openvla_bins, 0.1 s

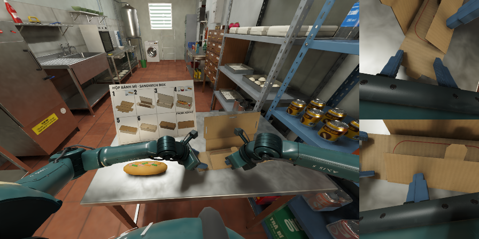R 212 184 517, -19 52 83, 89 -27 38, 0. L 92 177 534, 65 41 64, 38 56 -74, 62. Base. Camera 1299, 0 -80 -60

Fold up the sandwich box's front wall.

126 125 126 124 129 131 0 128 128 128 128 128 128 145 128 128 128
